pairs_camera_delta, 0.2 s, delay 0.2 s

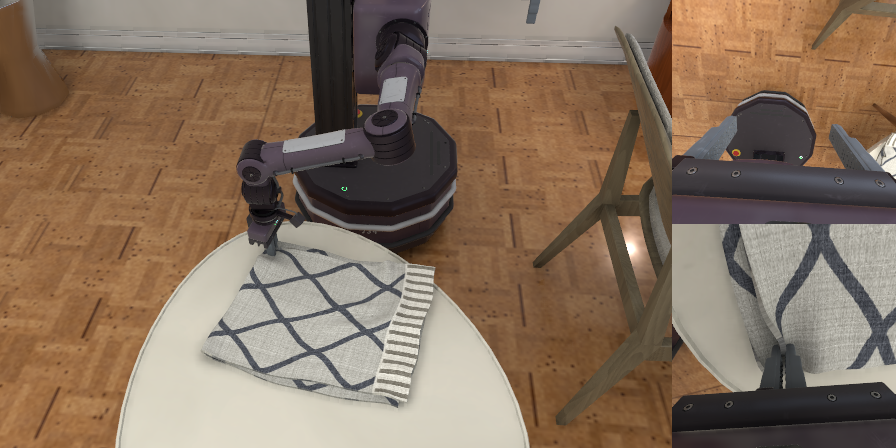R -155 61 1509, 5 66 75, -35 71 -61, 3. L 469 -530 1508, 3 70 72, -11 72 -69, 110. Camera 1489, -3 -70 -71

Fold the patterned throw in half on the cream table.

R: position x=-7 y=-17 z=+11 grip=-3 | L: position x=+0 y=+0 z=+0 rotation rx=+0.0 ry=+0.1 rz=+0.0
